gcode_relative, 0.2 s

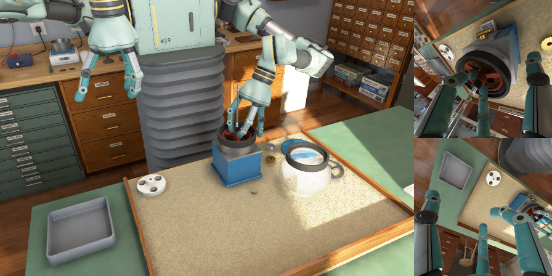R 498 -223 1137, 0 0 -100, -6 100 0, 75, tips 0 -90 144, 20 12 147, -20 12 147. L 454 74 939, 11 -46 -88, -20 86 -47, 69, tips 0 91 144, 17 -9 150, -15 -8 149. Base. Camera 1120 -246 1393, -80 26 -55, 33 94 -3

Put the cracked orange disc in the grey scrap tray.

T1 G91 G1 X0.0 Y0.0 Z0.0 A0.0 B0.0 C0.0 S74.5
T2 G91 G1 X-0.9 Y-0.3 Z7.1 A0.0 B0.0 C0.0 S54.2
